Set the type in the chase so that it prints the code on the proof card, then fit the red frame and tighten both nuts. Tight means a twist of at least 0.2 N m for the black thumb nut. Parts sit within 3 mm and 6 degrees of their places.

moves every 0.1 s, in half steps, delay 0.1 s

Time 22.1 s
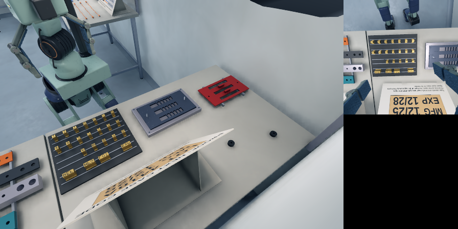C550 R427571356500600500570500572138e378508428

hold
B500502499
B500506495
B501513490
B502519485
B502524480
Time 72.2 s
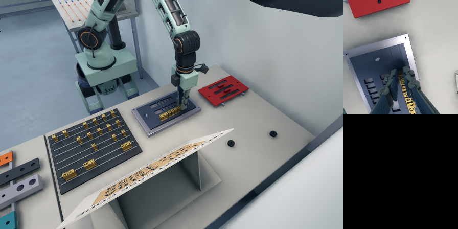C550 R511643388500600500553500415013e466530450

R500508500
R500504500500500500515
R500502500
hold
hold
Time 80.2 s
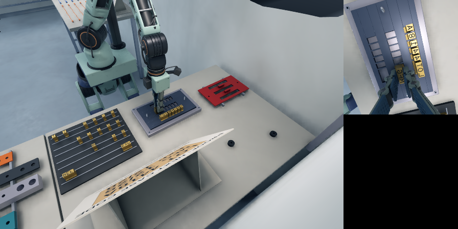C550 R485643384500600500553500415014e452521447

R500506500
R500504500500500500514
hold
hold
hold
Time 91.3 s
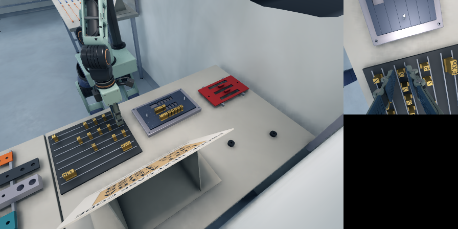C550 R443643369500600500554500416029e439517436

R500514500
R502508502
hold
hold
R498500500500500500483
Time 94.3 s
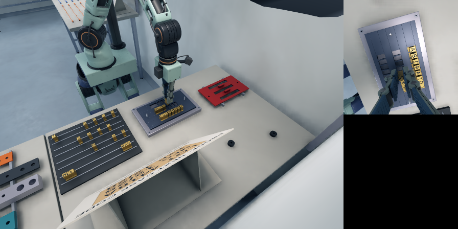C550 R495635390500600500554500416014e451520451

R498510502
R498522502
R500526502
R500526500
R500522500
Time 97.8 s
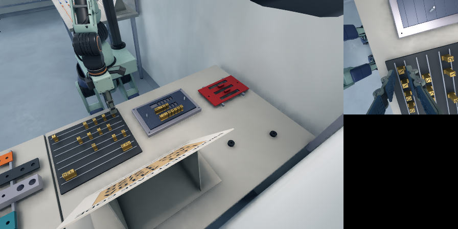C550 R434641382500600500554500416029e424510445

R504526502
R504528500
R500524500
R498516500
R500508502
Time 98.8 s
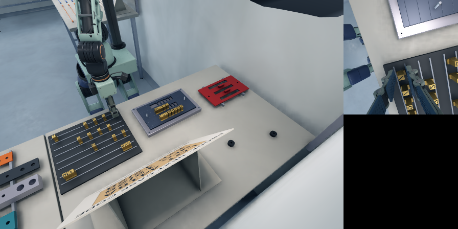C550 R435647382500600500554500416027e431513441

hold
R500496500
R500476500
R502454500500500500497
R510446503
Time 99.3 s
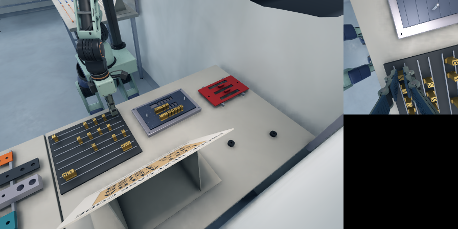C550 R435644382500600500554500416014e429512443

R522452505
R545462507
R567474512
R587486515500500500500
R597496516
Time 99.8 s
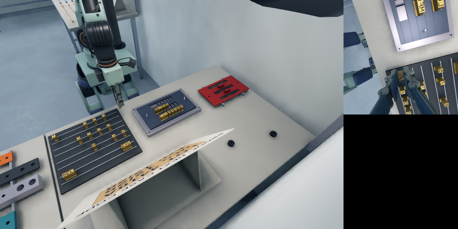C550 R447633384500600500554500416014e420509448

R603500520
R603500520
R603500518e565518512
R601500518
R599500518
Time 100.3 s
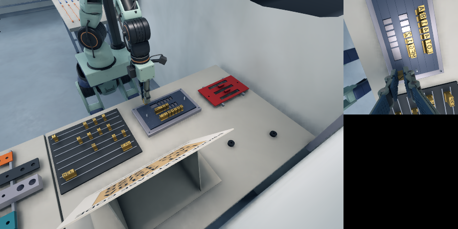C550 R471633388499600500554500416014e435513450

R591502516
R579502513
R565504510
R545508507
R528512504
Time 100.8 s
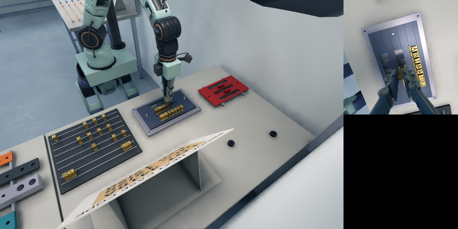C550 R495633392499600500554500416014e450519452

R512508503
hold
hold
hold
R502510500
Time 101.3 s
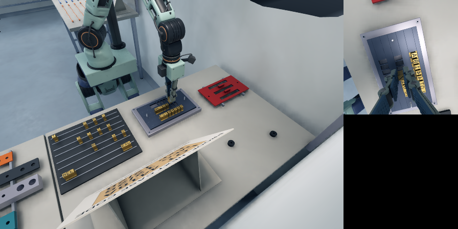C550 R498635393500600500554500416014e452520452

R502522500
R500528500
R498526500
R498522502
R500518500
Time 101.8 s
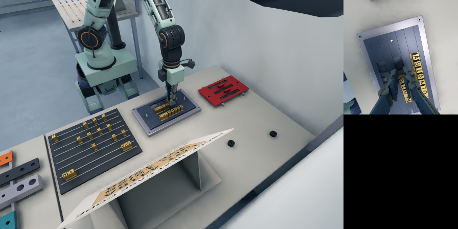C550 R498641393500600500554500416014e455522451

R500514500
R500510500
R502506500
R502504500500500500514
hold
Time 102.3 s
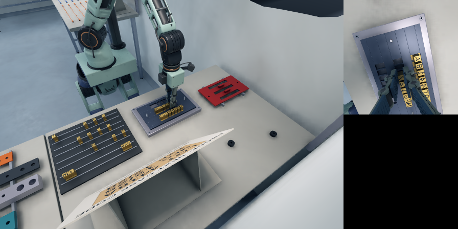C550 R499644393500600500554500416014e457523451

hold
hold
R498496500
R498482500
R494466498
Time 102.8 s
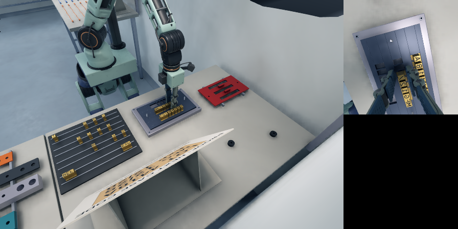C550 R498643393500600500554500416028e457523451

R481466491
R461476480
R438488468
R419496461
R407500456
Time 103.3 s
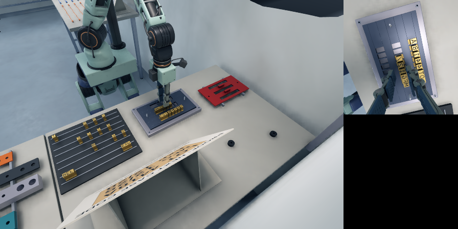C550 R488637388500600500554500416028e449519450

R403500456e471488482
R403502456
R405502454
R403502454
R403502456
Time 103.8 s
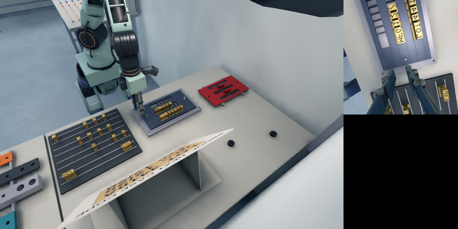C550 R462637376501600500554500416028e441516444

R407502458
R413502457
R426504463
R438508470
R461514480
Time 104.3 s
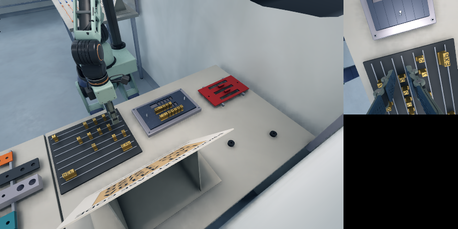C550 R439638365501600500554500416028e436515436

R475516490
R490510497
hold
R500500500
hold
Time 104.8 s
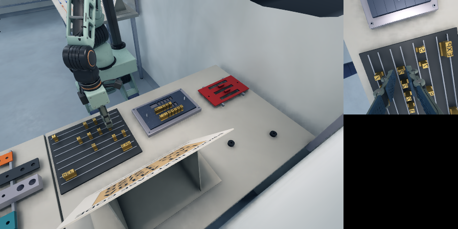C550 R434641363500600500554500416028e436516432

R500502500
R502514502
R504524502
R504526502
R500522502
R500516500
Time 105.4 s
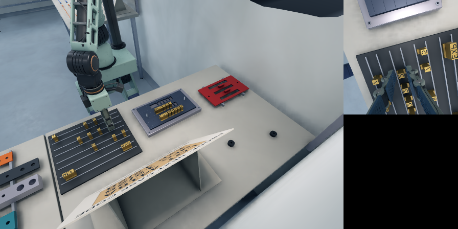C550 R435646364500600500554500416028e438518430

R500508500
hold
hold
R500500500500500500484
hold
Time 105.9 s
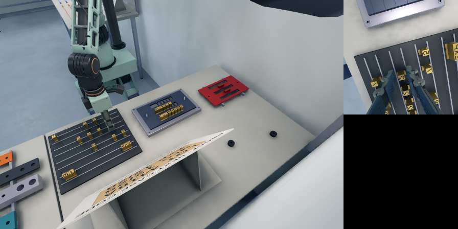C550 R435647364500600500554500416028e439519429

hold
hold
R500496500500500500497
R500474500
R502450500
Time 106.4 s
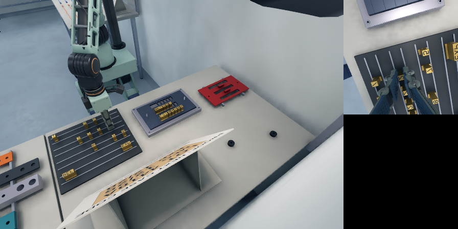C550 R435647364500600500554500416014e439519429

R514444505
R529452514
R556464525e496490538
R576476535
R593490544
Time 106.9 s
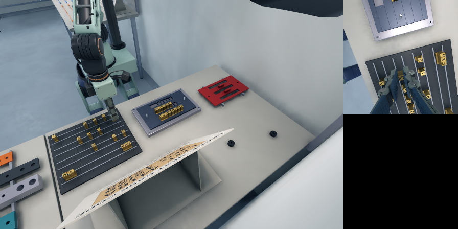C550 R441634366500600500554500416014e434514438

R599498548
R603500550
R603500550
R601500548
R603500548
